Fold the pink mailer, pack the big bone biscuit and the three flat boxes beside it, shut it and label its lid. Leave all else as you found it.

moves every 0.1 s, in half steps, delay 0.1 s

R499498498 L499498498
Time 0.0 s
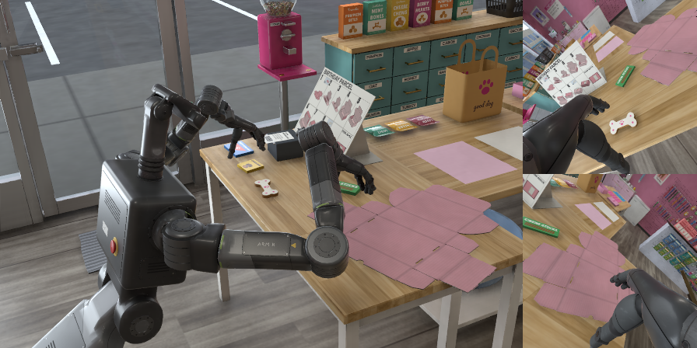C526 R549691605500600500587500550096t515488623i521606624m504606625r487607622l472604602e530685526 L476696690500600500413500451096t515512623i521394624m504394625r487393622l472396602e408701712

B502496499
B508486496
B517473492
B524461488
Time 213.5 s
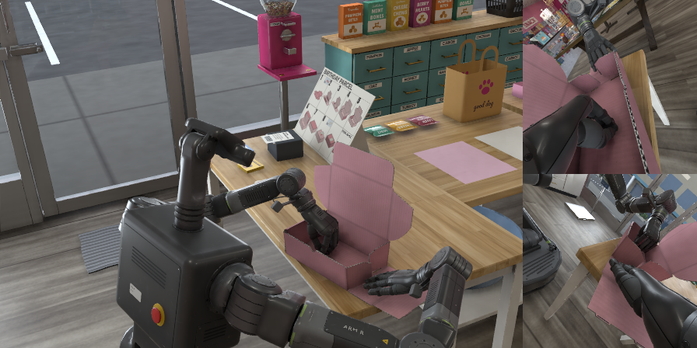C526 R576744548493600506429491570029t556603574i526642599m505653602r481644598l460623585e568705461 L532738603501600499418502557000t513454622i521451625m505451625r488449622l472447609e443720635

R495498548500472500500m499501499
R490498546500472500500m499501499
R487498543499474498500
R485498537499476498500
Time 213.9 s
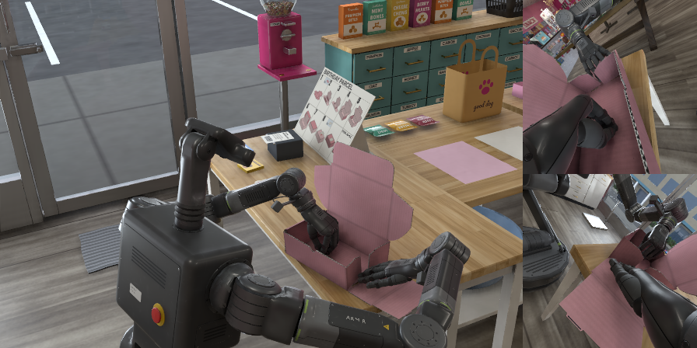C526 R575743558492600505417490554029t556603574i526642599m505653603r482644598l460623585e570706476 L532738603501600499418502557000t513454622i521451625m505451625r488449622l472447609e443720635

R484498529499478498500m499501498
R484498522500482500500e500492536
R485498518500486500500i500503496
R489498512m500501499
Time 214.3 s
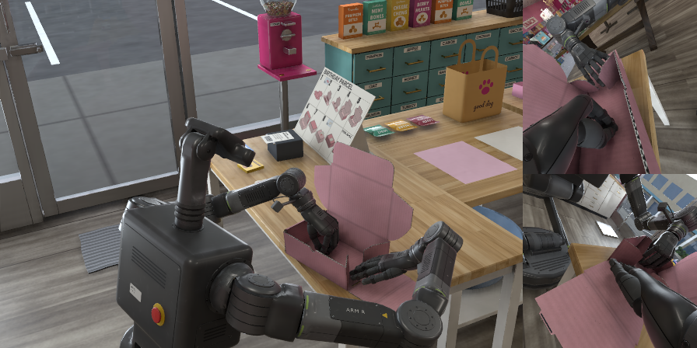C526 R572743564492600504409491540029t556603574i526642599m504652603r482644598l460623585e570706486 L532738603501600499418502557000t513454622i521451625m505451625r488449622l472447609e443720635

Ri500502498m500502498
Rm500502498l499499500
Ri501502497m500501499
Ri501502497m500501499
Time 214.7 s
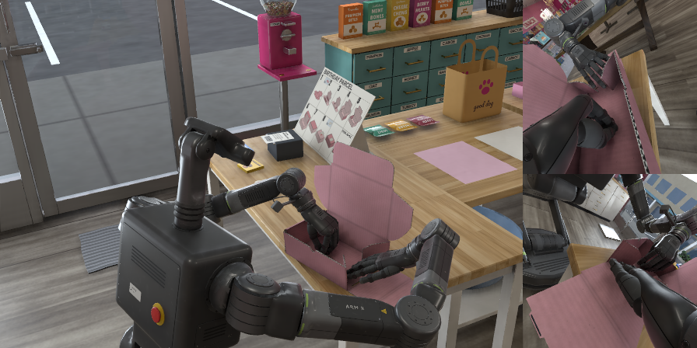C526 R571743565492600504408491537030t556603574i526644597m504653602r482644598l460623585e570705488 L532738603501600499418502557000t513454622i521451625m505451625r488449622l472447609e443720635

R502498495i500501499l500499501
R512496485500504500500i500499500m501502499
R520494472500510500500i500498502l500500501
R525496462500514500500i500499501l500501500
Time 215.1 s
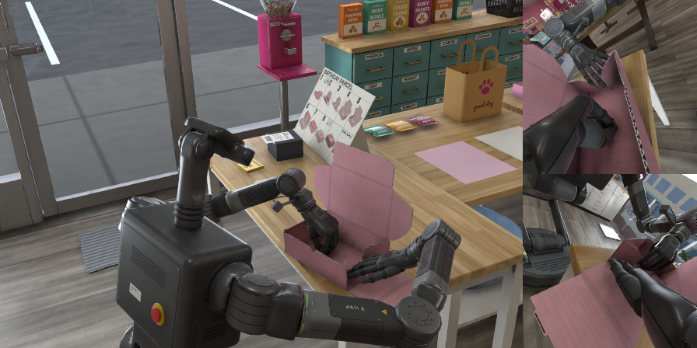C526 R572743564492600504408491538031t556603574i527645596m503653602r482644598l460622586e570705487 L532738603501600499418502557000t513454622i521451625m505451625r488449622l472447609e443720635

R527498457501516502500m501502497l500501499
R529498456501516502500m501502498
R529498456501514504500m500499500
R529498454502514506500m500498502
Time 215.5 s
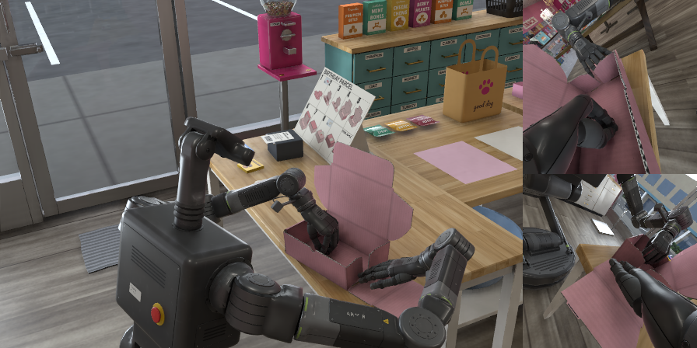C526 R578743555491599505413490548031t556603574i527644597m505655600r482644598l460622585e570705477 L532738603501600499418502557000t513454622i521451625m505451625r488449622l472447609e443720635

R528502452505516507500
R525502451506516506500e492496448
R524504452507516508500
R521506450508516510500
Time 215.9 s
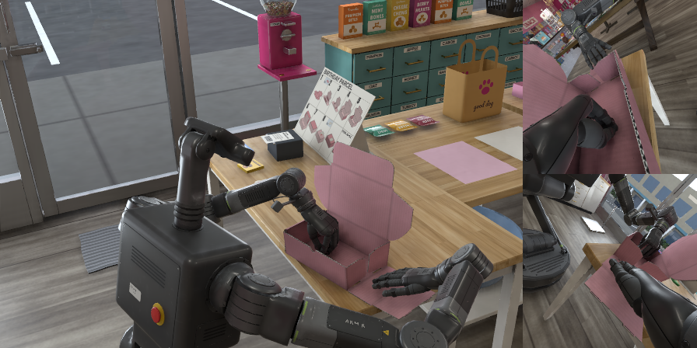C526 R584743546488599510419484557030t556603574i527644597m505654602r482644598l460623585e569705468 L532738603501600499418502557000t513454622i521451625m505451625r488449622l472447609e443720635

R519508451508516510500
R519508451508516510500
R522510452508516510500
R524510452507516508500
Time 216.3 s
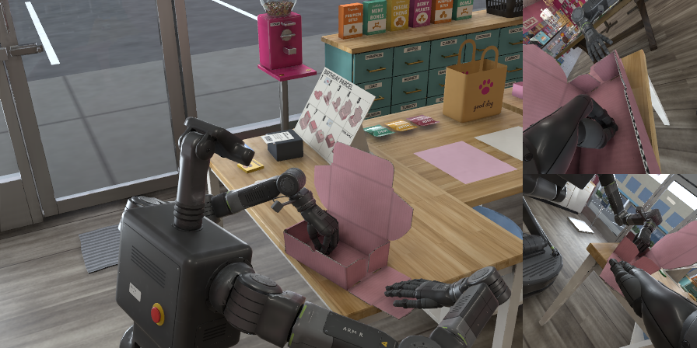C526 R588744535482597517428475565030t556603574i527644597m505654602r482644598l460623585e567705458 L532738603501600499418502557000t513454622i521451625m505451625r488449622l472447609e443720635

R524512452507514508500
R526514453507510508500
R526518453509510507500e492498484
R527520457509510507500
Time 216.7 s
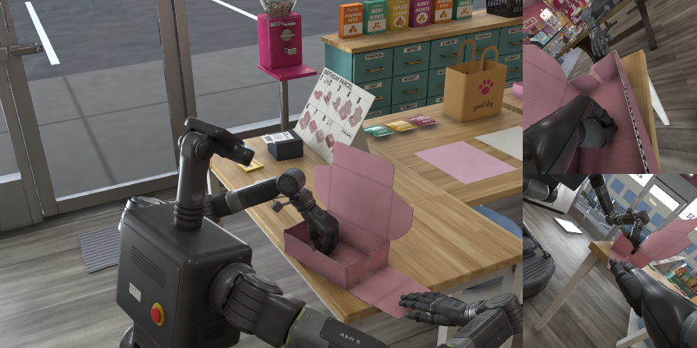C526 R594747525478594524437467570030t556603574i527644597m505653602r482644598l460623585e564706451 L532738603501600499418502557000t513454622i521451625m505451625r488449622l472447609e443720635

R521528463509510507500
R513536476507508508500
R506542485506508506500
R501548491506506506500
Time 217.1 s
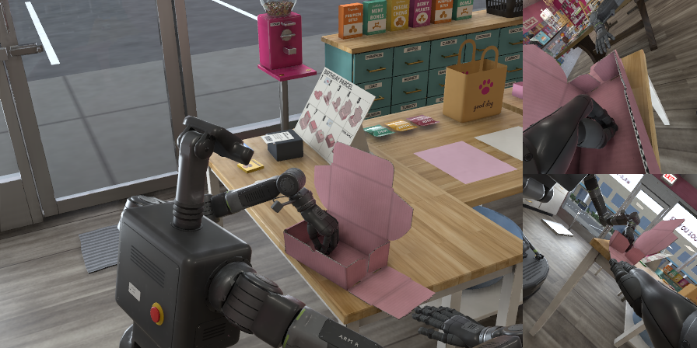C526 R598753518474591532444459572030t556603574i527644597m505653602r482644598l460623585e563707449 L532738603501600499418502557000t513454622i521451625m505451625r488449622l472447609e443719634

R491548503506506504500
R480540522505504502500
R470526536503504501500
R468514541e497504491
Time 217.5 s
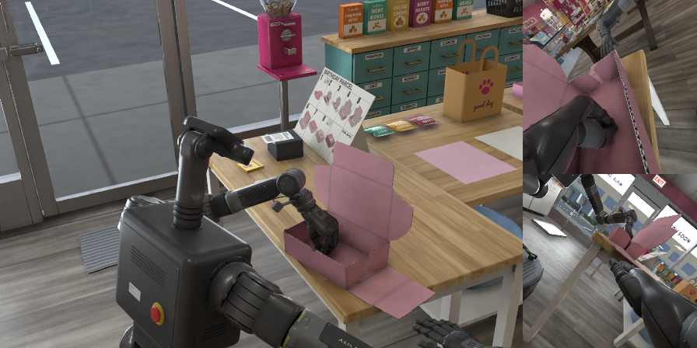C526 R597762518473589537448454572030t556603574i527644597m505653602r482644598l460623585e561712450 L532738603501600499418502557000t513454622i521451625m505451625r488449622l472447609e443719634

R467502539
R470496536
R473494533
R478496527
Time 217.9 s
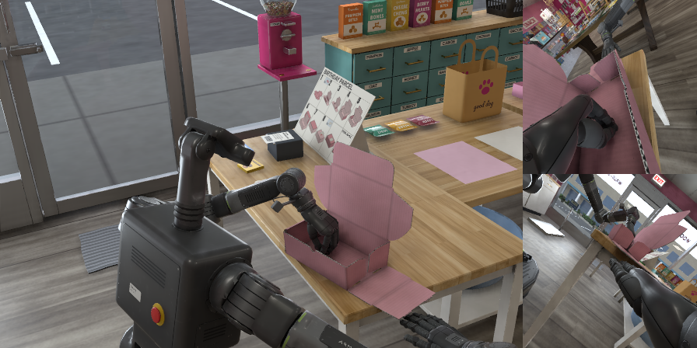C526 R590764526473588538449453572030t556603574i527644597m505653602r482644598l460623585e560713448 L532738603501600499418502557000t513454622i521451625m505451625r488449622l472447609e443720635

R485496518
hold
hold
hold
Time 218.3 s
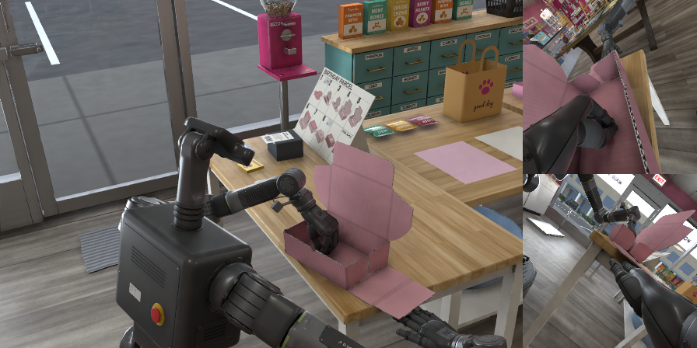C526 R587764530473588538449453572030t556603574i527644597m505653602r482644598l460623585e560713448 L532738603501600499418502557000t513454622i521451625m505451625r488449622l472447609e443720635

R499486503
R499472504
R499464504501498497500
R497464503
R495464504
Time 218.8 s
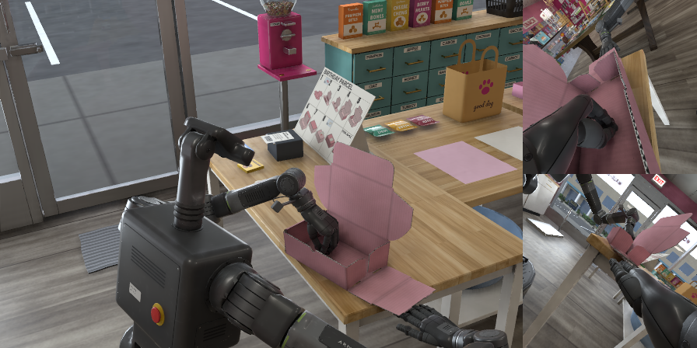C526 R587759531473588538449453572030t556603574i527644597m505653602r482644598l460623585e560712447 L532738603501600499418502557000t513454622i521451625m505451625r488449622l472447609e443720635

R496464506
R494462508
R493460511
R493458515500498500500
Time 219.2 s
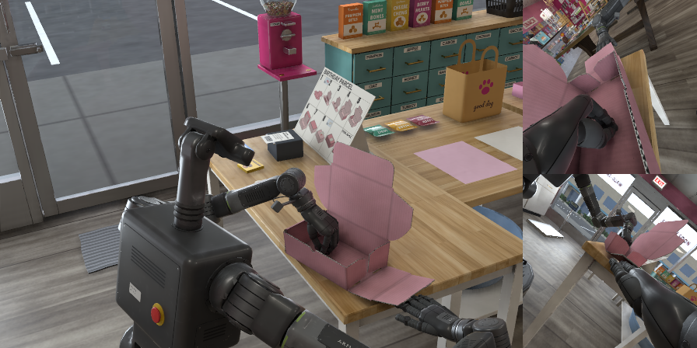C526 R586752531473588538448453572030t556603574i527644597m505653602r482644598l460623585e560709446 L532738603501600499418502557000t513454622i521451625m505451625r488449622l472447609e443720635

R495456516m499501499e508484506
R496452518501496502500
R498450518500496500500
R494450519498494501500m499503497
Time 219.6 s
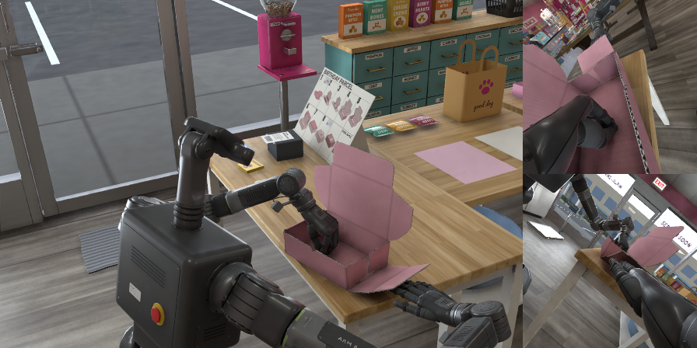C526 R585743534473588538447453571029t556603574i527644597m505652604r482644598l460623585e562706446 L532738603501600499418502557000t513454622i521451625m505451625r488449622l472447609e443720635

R495450521497494499500
R490452527497494497500m499503496
R487456530497496497500m499503496
R484460533495496498500
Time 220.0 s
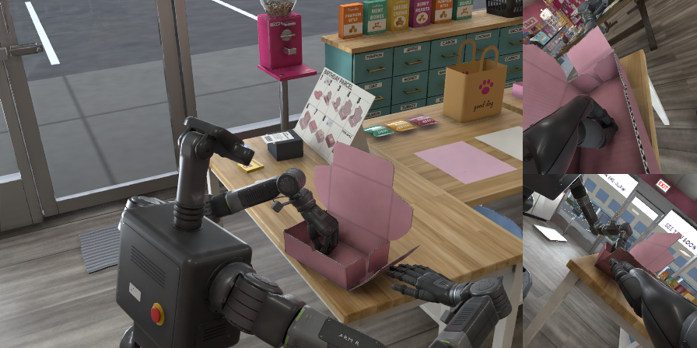C526 R584733538472589535443455569030t556603574i527644597m504653603r482644598l460623585e564704450 L532738603501600499418502557000t513454622i521452625m505451625r488449622l472447609e443720635

R480464534495496498500m500502497
R474468536497496497500m500502498
R474474536497496497500e511492519
R474480536
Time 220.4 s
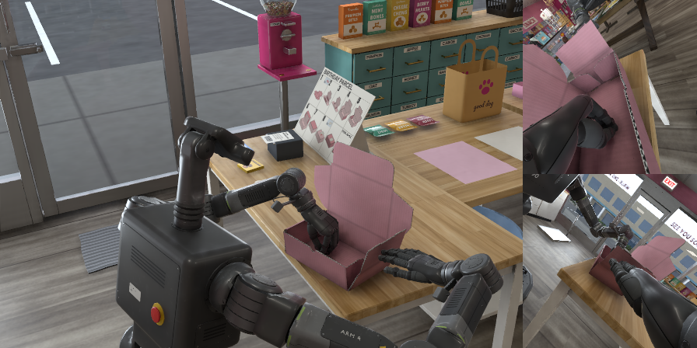C526 R580726545473591531441459569031t556603574i527644597m504654601r482644598l460623585e566703454 L532738603501600499418502557000t513454622i521451625m505451625r488449622l472447609e443720635

R472484535497498497500m501501498
R473486533497500497500m501502498
R474490530497500497500m501501498
R478488527496500495500m500499501
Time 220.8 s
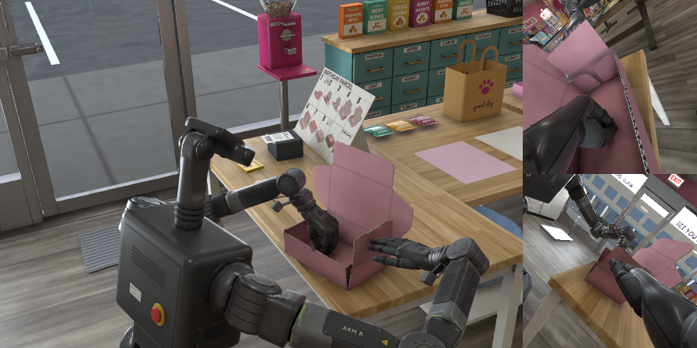C526 R575723552475592529439462569031t556603574i527644597m504655600r482644598l460623585e568702458 L532738603501600499418502557000t513454622i521451625m505451625r488449622l472447609e443720635

R482486521494500494500m500499501
R482486521489500491500m500498502
R481486524486500490500
R477488525485500488500m500499501
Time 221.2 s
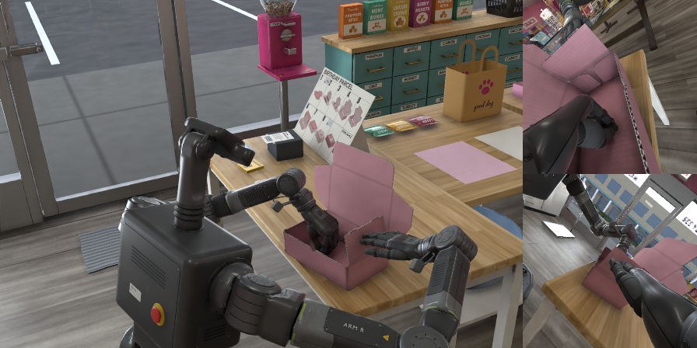C526 R571720556479595524437468571030t556603574i527644597m505654601r482644598l460623585e569701462 L532738603501600499418502557000t513454622i521452625m505451625r488449622l472447609e443720635

R479494524485500486500m499500501
R480498522485500486500m499501500e508480525
R482504521485500486500
R483506519485500486500
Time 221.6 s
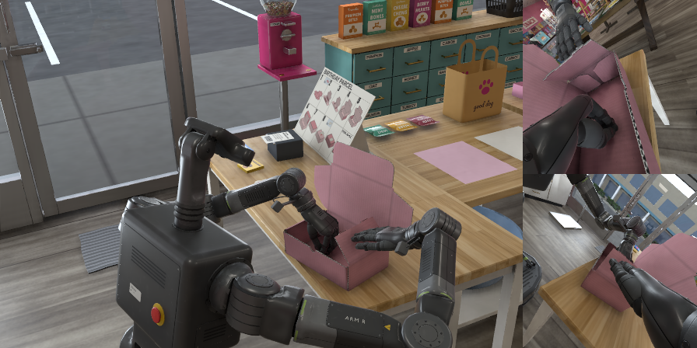C526 R567719560487598514435481574030t556603574i527644597m504652604r482644598l460623585e571698468 L532738603501600499418502557000t513454622i521452625m505451625r488449622l472447609e443720635

R485508518481500483500m500502497
R488508515479500482500
R491508511479500482500m500502497
R496504506485500488500m500500499
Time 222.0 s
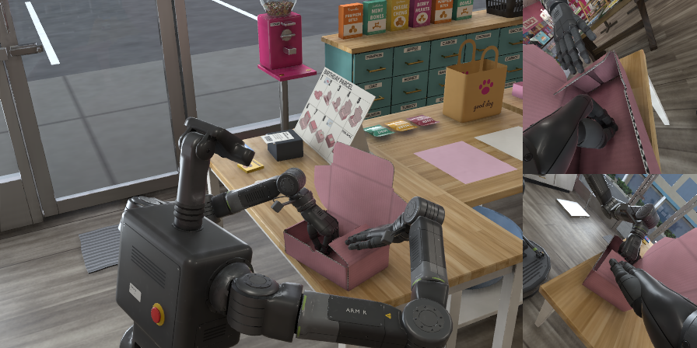C526 R565721563498600502434497575031t556603574i527644597m504654601r482644598l460623585e572695474 L532738603501600499418502557000t513454622i521451625m505451625r488449622l472447609e443720635

R497502503m500499501
Rm500498502
Rm500499502
Rm500498502
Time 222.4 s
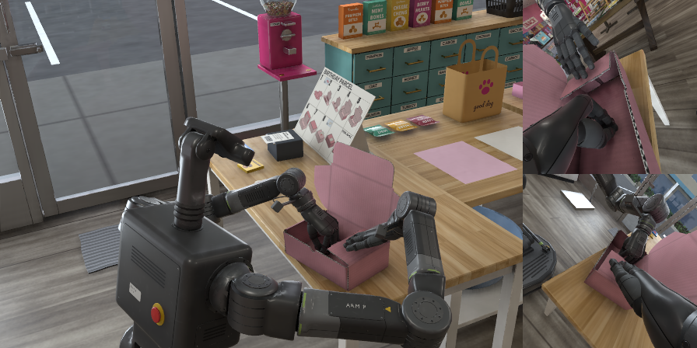C526 R565721564503600496434505575031t556603574i527644597m504655600r482644598l460623585e573693477 L532738603501600499418502557000t513454622i521452625m505451625r488449622l472447609e443720635

R503496497505500502500m500498503
R507490489515500512500m500497503
R514490480522500520500
R522494473524500521500m500497503
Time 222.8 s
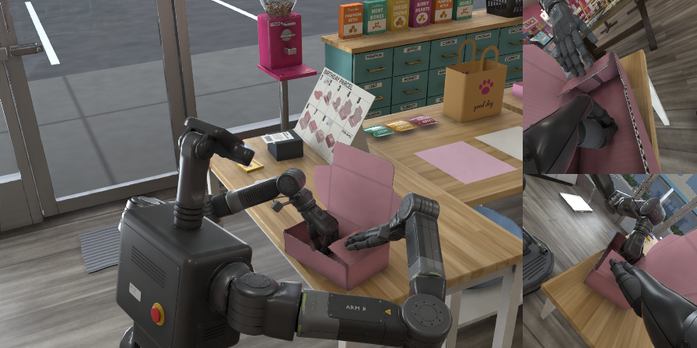C526 R565720563500600501434499575031t556603574i527644597m504655600r482644598l460623585e572695474 L532738603501600499418502557000t513454622i521451625m505451625r488449622l472447609e443720635

R528500469524500521500m501498503
R531508466524500521500m501498503
R532516464525500523500m501498502
R534520463525500523500m500499501e484520459
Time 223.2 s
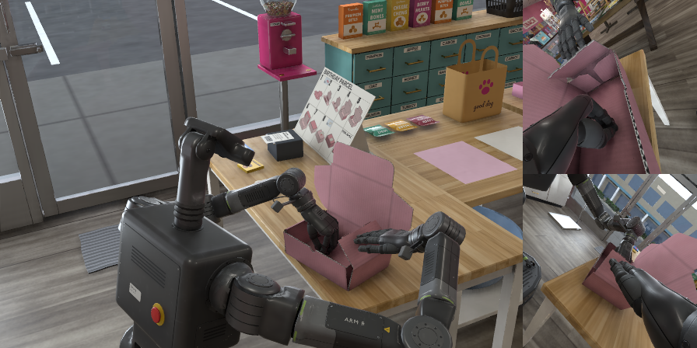C526 R570720557484597519436475573030t556603574i527644597m504653603r482644598l460623585e570699464 L532738603501600499418502557000t513454622i521451625m505451625r488449622l472447609e443720635

R531520466524500521500
R529518467523500517500m500501499
R524516471519500517500m500502498
R518512479515500512500
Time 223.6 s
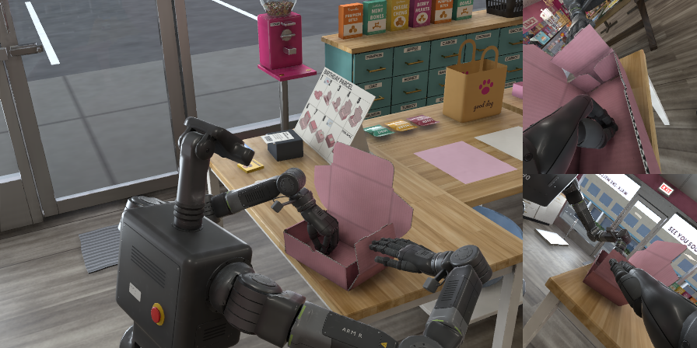C526 R577724549468587538442451565029t556603574i527644597m505652604r482644598l460623585e566705456 L532738603501600499418502557000t513454622i521452625m505451625r488449622l472447609e443720635

R511508488509500507500
R502502495
hold
hold
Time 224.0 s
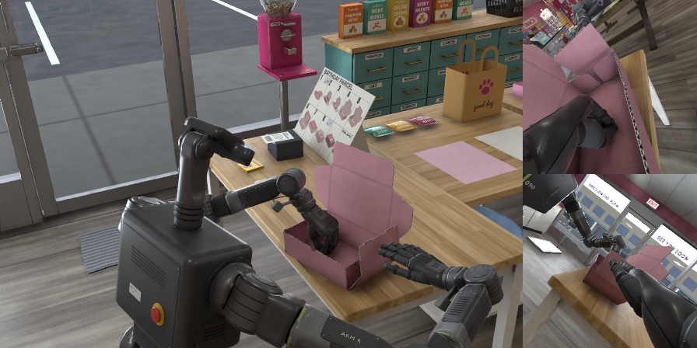C526 R579726547464583543445444562030t556603574i527644597m505654602r482644598l460623585e565706455 L532738603501600499418502557000t513454622i521452625m505451625r488449622l472447609e443720635

hold
Rt503499501i500498502
Rt518482511i498490511m500494506r501498502
Rt521454529i496482517m499479516r502489510l502498504
Rt501425544i495473521m499463521r503482515l505493509
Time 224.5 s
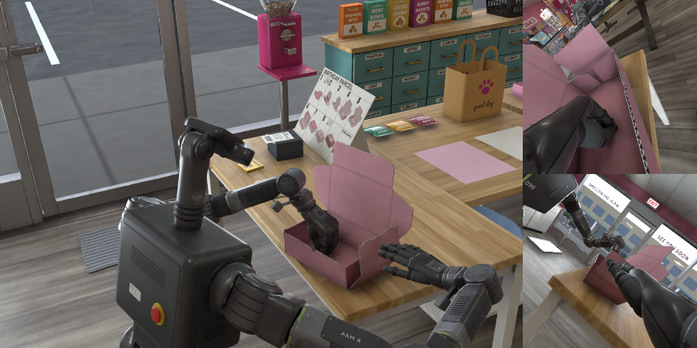C526 R579726547464583542445445562034t566595580i526639603m505650605r483643599l460623585e565706455 L532738603501600499418502557000t513454622i521452625m505451625r488449622l472447609e443720635

Rt459410540i496473517m500464515r504476517l509486514
Rt444427523m500476507r503475514l509485513
Rt453457506i499489505m500487503r502483508
Rt478482498r501488504l503495504
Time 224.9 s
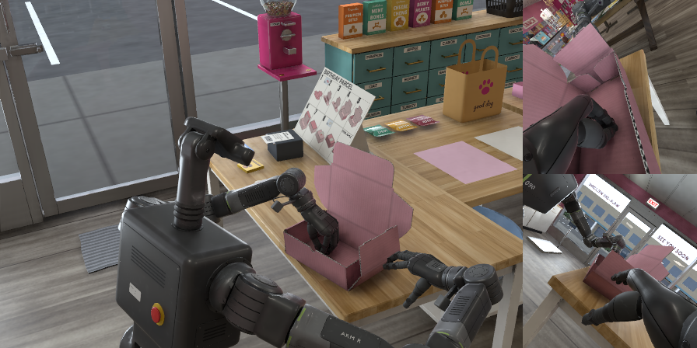C526 R579726547464583542445445562094t531501626i521609623m504611624r487615619l470608599e565706455 L532738603501600499418502557000t513454622i521452625m505451625r488449622l472447609e443720635

Rt490492498m500497501l501498502
R496490512501500502500t495505500i500494502m500494500r500491501l501495503
R487472530t497512500i500489501m500489499r500488501l502491505
R482458546501498504500t499514501i500489501m500488500r500487500l501491505
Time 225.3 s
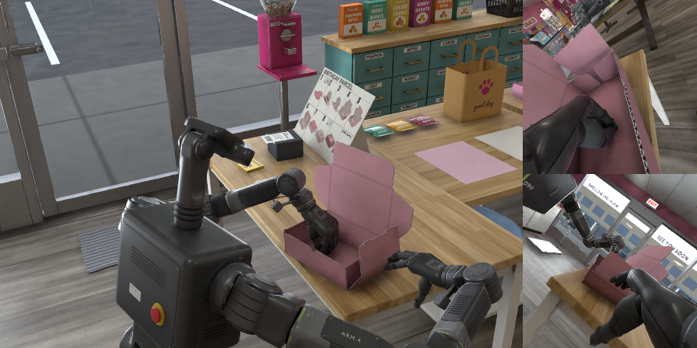C526 R578725548463583542445444562095t516493624i521603625m504604625r487604621l471601604e565706455 L532738603501600499418502557000t513454622i521452625m505451625r488449622l472447609e443720635

R478452552t500504500i500489500m500488500r500488500l500495502
R473458552t500504500i500496500m500494501r500496500l500496502e512492530
R466470548i500496500m500495500r500496500
R459482548t500505500i500499500m500501500l500497501
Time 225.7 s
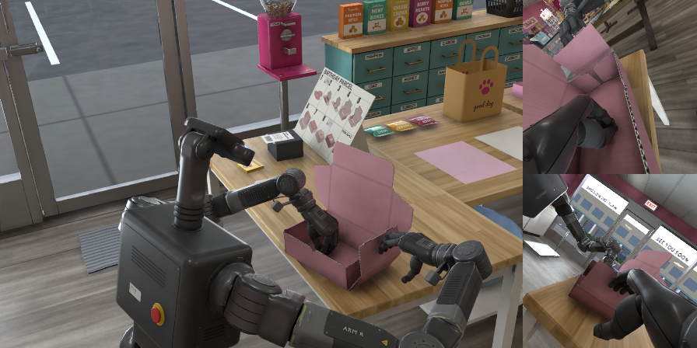C526 R573716559462582542445443561073t515503625i521591626m504591626r487591622l472594607e568705462 L532738603501600499418502557000t513454622i521452625m505451625r488449622l472447609e443720635

R456488549t500512500i500495500m500498500r500498500
R454494552497500497500t501519499i500491500m500495499
R454502552494500496500t501515499e506494530
R458510549494500494500t500491500i500503500m500501500l501498501
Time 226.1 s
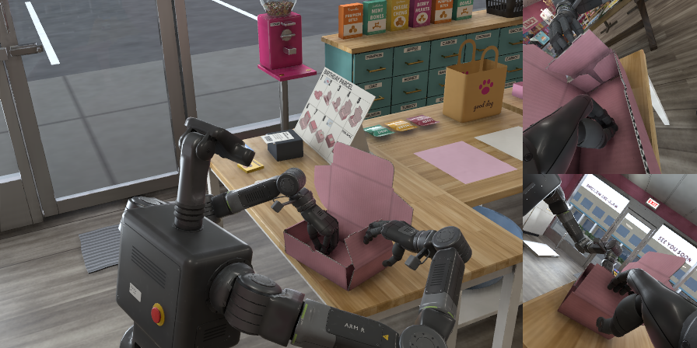C526 R565714569463583541445445562053t516518624i521584626m504587625r487589622l472591608e569706467 L532738603501600499418502557000t513454622i521452625m505451625r488449622l472447609e443720635

R461518545493500492500i500507500m500503501
R466524537494500494500t499489500i500504499m500500501r500497500l500497501
R475524526494500496500m500497500l500499500
R482526517491500493500t500499500i500501500m500499500r500496500l500498500
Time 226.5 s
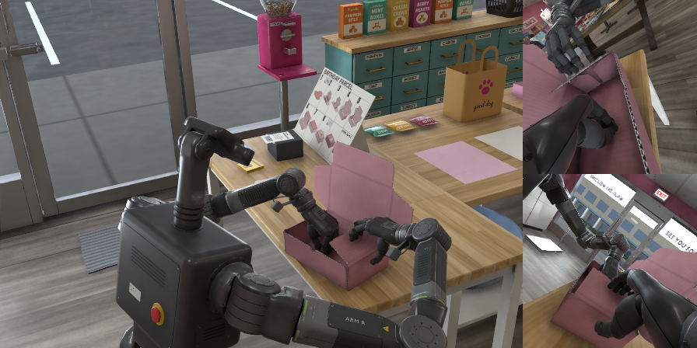C526 R557718577466587537442450565065t515508625i521587625m504587625r487588622l473588609e570706473 L532738603501600499418502557000t513454622i521452625m505451625r488449622l472447609e443720635

R489524510485500486500t500506500i500497501m500498500
R491520510481500481500t500512500i500494501m500497500r500497500l500498500
R494518508478500480500t501519498i500489500m500495500
R496518506479500482500t501521497i500489499m500493500r500495500l500495500
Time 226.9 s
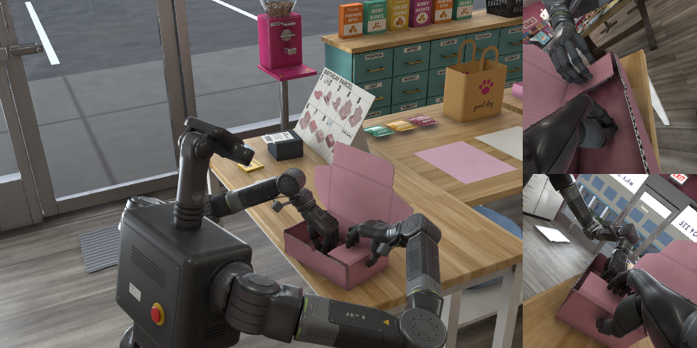C526 R556723578475593527438463569055t515514625i521583626m504584625r488584622l473586609e571704477 L532738603501600499418502557000t513454622i521452625m505451625r488449622l472447609e443720635

R497522503481500483500t501515498i500493499m500495500
R497524503482500485500t500509499m500494499r500493500l500493500e505480515
R497528503483500487500t499502500i500499500m500497500
R500526500485500488500
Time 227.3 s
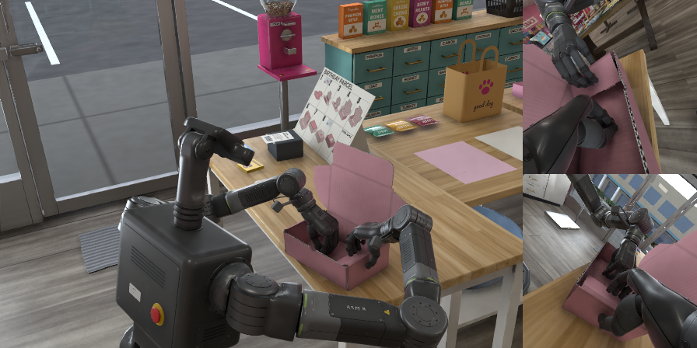C526 R556727578487598515435480573043t515520624i521577625m504578625r488578622l473580609e572700481 L532738603501600499418502557000t513454622i521452625m505451625r488449622l472447609e443720635

R501524497488500489500t500505500i500498500m500497500r500498500l500498500
R504520494488500489500r500496500l500496500
R504516494488500489500i500496500r500496500
R504512494489500491500t500504499i500496500m500497500r500495500l500496500
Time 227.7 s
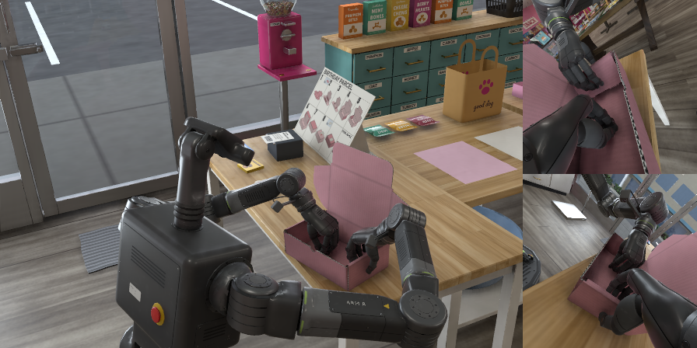C526 R557731577494600506434492574038t515524624i521576625m504576625r488574622l472576609e572698483 L532738603501600499418502557000t513454622i521452625m505451625r488449622l472447609e443720635

R504510494491500493500m500497500r500499500l500497500
R506508492494500494500t500503500i500497500r500499500l500497500
R506504492t500502500i500497500m500497500r500499500
R504502494t500502500l500498500
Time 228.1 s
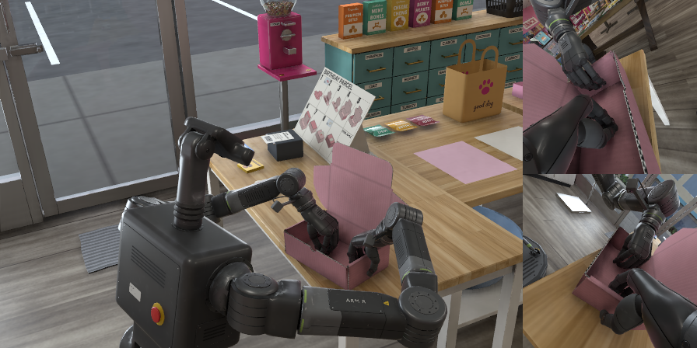C526 R558733576499600500434499575031t515527623i521573625m504573625r488572622l472572609e572697484 L532738603501600499418502557000t513454622i521451625m505451625r488449622l472447609e443720635

R503500497t500504499i500496499m500496500l500498500
Rt500505499i500495499r500498500l500498500
Rt500505499i500495499m500496499l500498500
Rt500505499i500494499m500496499
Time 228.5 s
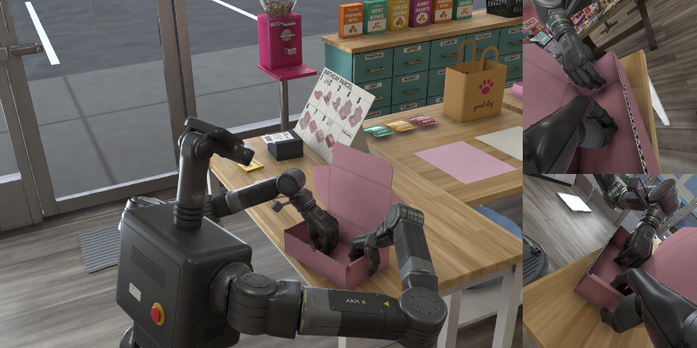C526 R559733575499600500434499575026t516531622i521572625m504572625r487571622l472570609e572697483 L532738603501600499418502557000t513454622i521451625m505451625r488449622l472447609e443720635

Rt500505499i500493499m500495499r500498499l500498500
R501500497t500505499i500493499r500498499
Rt501505499i500492499m500495499
Rt501507498i500491498m500494499l500499500
Rt501508498i500490498m500493499l500499500
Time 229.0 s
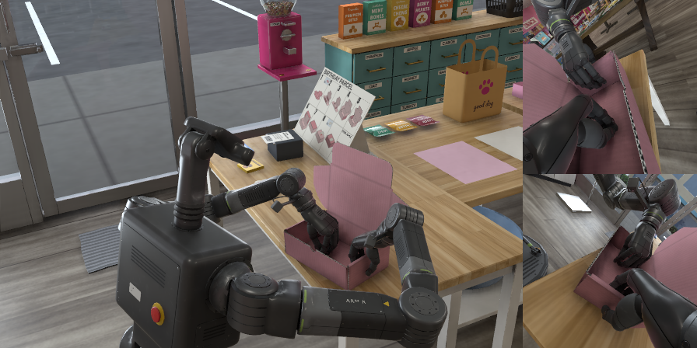C526 R559733575499600500434499575021t516535622i521570625m504571625r487570621l472568609e572697483 L532738603502600499418502557000t513454622i521451625m505451625r488449622l472447609e443720635

Rt501509498i500489498l500498500
Rt501510497m501492498r500498500
Rt501511496i499488497
Rt501512495
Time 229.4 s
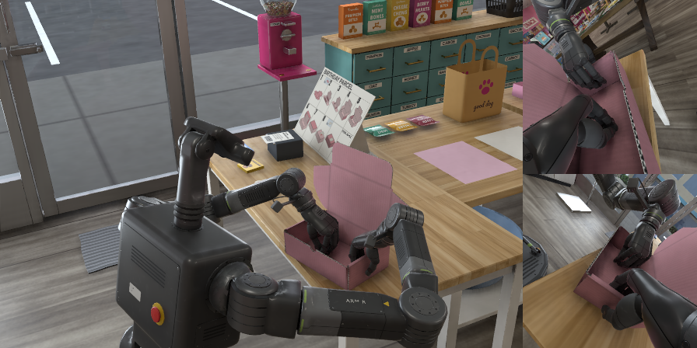C526 R559733575499600501434499575019t516536622i521569625m504570625r487570621l472566609e572697483 L532738603502600499418502557000t513454622i521451625m505451625r488449622l472447609e443720635

Rt501515495i499486497m500491498r500498500l501498500
Rt502515494r500497500
Rt502516494i500486496m500490497
Rt502517493i500486496r500497499l500498499
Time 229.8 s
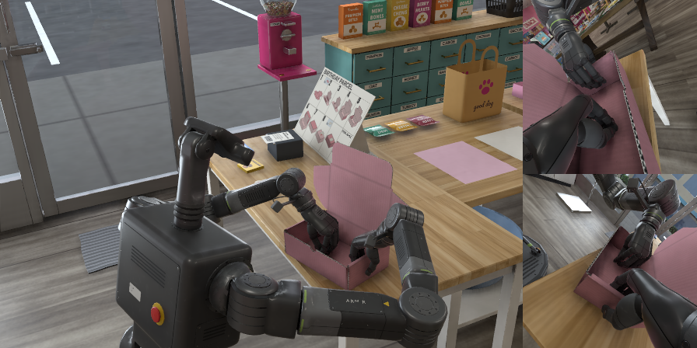C526 R559733575499600501433499575017t516536622i521568625m504569626r487569622l472565610e572697483 L532738603502600499418502557000t513454622i521451625m505451625r488449622l472447609e443720635

Rt502519492i500484496m500490497r500497499
Rt502520492
Rt503521491i499485495m501490497l500499500
Rt503522490i499485495
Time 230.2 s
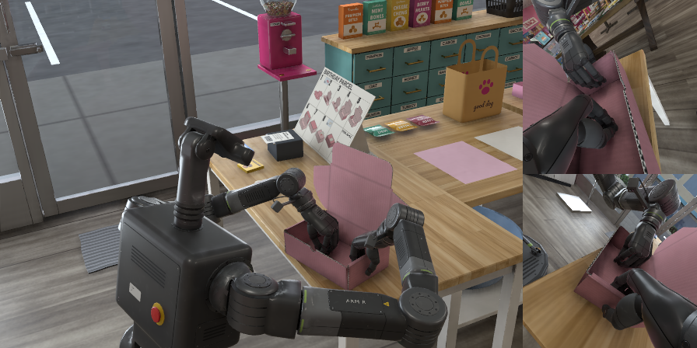C526 R559733575499600500434499575014t516537622i521566625m503566625r487567621l472564609e572697483 L532738603501600499418502557000t513454622i521451625m505451625r488449622l472447609e443720635

Rt503523490i499484495m501490497r501498500
Rt503523489r501497500l500499500
hold
Rt503523489i500486495m500492497r500497500 Lm500508496
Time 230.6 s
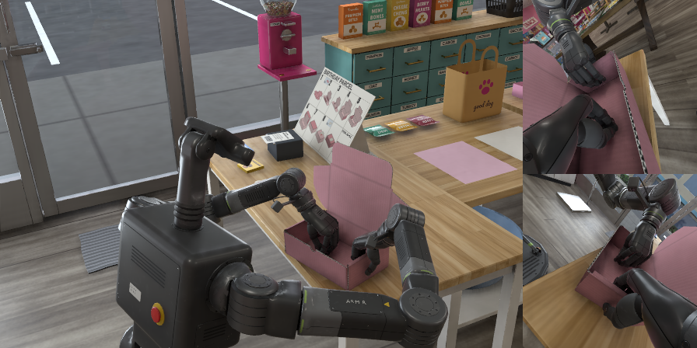C526 R559734574500600500434500575004t516542621i520560624m504561624r488564621l472563609e572697483 L532738603501600499418502557000t513454622i521452625m505451625r488449622l472447609e443720635

Rm500493498l501499500
Rr500498500
R499496503t503522489i500486495m500492497r500497499
R500496500t503523489m500492497l500499500
hold
R500498500
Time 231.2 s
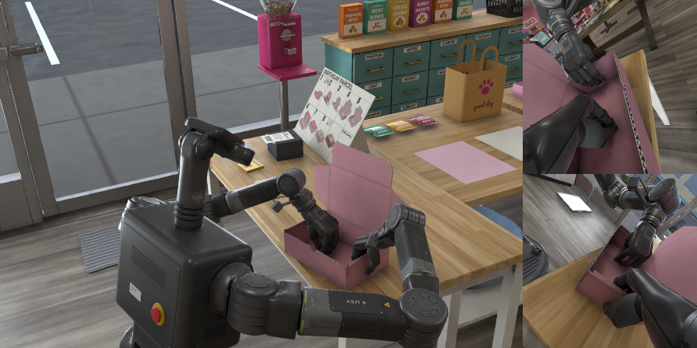C526 R559733574499600500434500575004t516542621i522561624m504561624r488562621l473562609e572697483 L532738603501600499418502557000t512453622i521452625m503451624r488449622l472447609e443720635

R500498500
hold
R500498500
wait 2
R498498501t502515494i499490497m500494498r500498500
R497496503t500504499i500498500m500498500r500499500
R496478501t500499500i500501500m500501500r500501500l500501500
R498458501t500499500i500502500m500502500r500502500l500502500
R501438502t500499499i500502499m500502499r500503500l500503500
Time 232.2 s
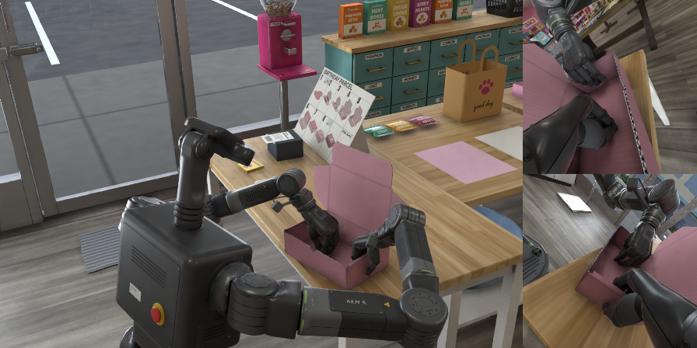C526 R559732574499600500434500575007t516540622i522562625m504562625r488562621l473562609e572696483 L532738603501600499418502557000t512453622i521452625m503451624r488449622l472447609e443720635

R501432502t500499499i500502499m500502499r500503500l500503500
R499436503t500490501i500507500m500506500r500507500l500508500e502466512
R499450503t500487502i500507501r500505500
R505466496501500502500t500488502l500506500
